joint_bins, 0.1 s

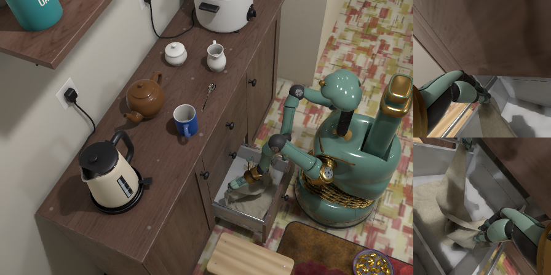R joints 110 -8 54 105 69 48 -67, 328 75 234, -22 5 -97, 95 24 -20, 0, tips 12 34 106, 17 41 105, 2 39 106. L joints 128 -2 -7 120 41 46 20, 444 297 282, 40 9 -91, -48 -83 -29, 0, tips 12 -35 106, 19 -39 104, 3 -42 107. Torso joints 58. Camera 16 1059 2068, 30 -46 -84, -90 -42 -10

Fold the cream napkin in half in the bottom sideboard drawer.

128 128 128 128 128 128 128 0 128 128 128 128 128 128 128 128 128 132 127 128 129 129 126 126 0 128 128 128 128 128 128 128 128 128 128
